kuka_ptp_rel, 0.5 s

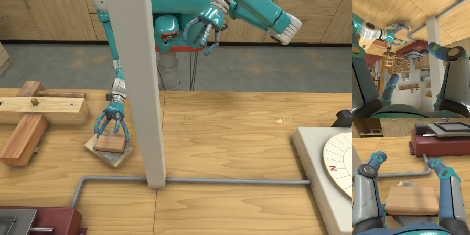R joints 18 -8 -6 97 -32 -40 160, 618 -189 963, 97 -9 -21, -21 -69 -69, 126, tips 0 -59 126, 43 0 128, 0 88 113, -82 0 116. L joints 71 55 -26 124 -96 88 165, 432 131 1223, 46 -50 -73, 19 86 -47, 72, tips 0 43 123, 96 0 108, 0 -42 123, -92 0 112. Torso joints 487. Camera 1118 84 1642, -65 -2 -76, -3 100 0

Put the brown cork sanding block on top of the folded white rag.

R: PTP_REL {A1 -0.55, A2 -0.43, A3 0.51, A4 -1.76, A5 -1.05, A6 2.27, A7 0.84}
R: GRIP(118.5)
L: PTP_REL {A1 0.01, A2 -0.03, A3 -0.03, A4 -0.06, A5 -0.02, A6 0.00, A7 -0.03}
L: GRIP(72.2)
